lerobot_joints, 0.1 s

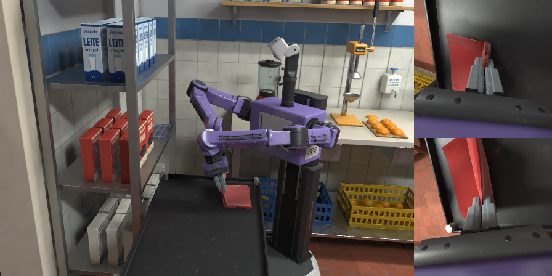R joints 118 34 65 111 101 52 13, 462 12 936, 11 49 -87, 66 -69 -31, 6. L joints 105 12 72 59 63 129 41, 567 115 931, -22 22 -95, 65 -69 -31, 7. Torso joints 670. Camera 1513 1101 1651, -61 -71 -35, -76 65 3
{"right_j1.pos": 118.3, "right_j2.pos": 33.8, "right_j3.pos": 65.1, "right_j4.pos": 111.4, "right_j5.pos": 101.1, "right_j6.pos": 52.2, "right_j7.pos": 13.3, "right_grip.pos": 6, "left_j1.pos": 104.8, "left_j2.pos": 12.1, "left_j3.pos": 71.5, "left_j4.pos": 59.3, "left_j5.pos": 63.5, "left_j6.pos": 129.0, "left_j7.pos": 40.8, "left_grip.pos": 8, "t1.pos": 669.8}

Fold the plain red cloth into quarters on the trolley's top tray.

{"right_j1.pos": 115.3, "right_j2.pos": 34.9, "right_j3.pos": 63.2, "right_j4.pos": 109.8, "right_j5.pos": 100.0, "right_j6.pos": 50.3, "right_j7.pos": 10.7, "right_grip.pos": 7, "left_j1.pos": 100.9, "left_j2.pos": 7.3, "left_j3.pos": 71.3, "left_j4.pos": 51.8, "left_j5.pos": 63.1, "left_j6.pos": 126.5, "left_j7.pos": 40.1, "left_grip.pos": 6, "t1.pos": 669.8}
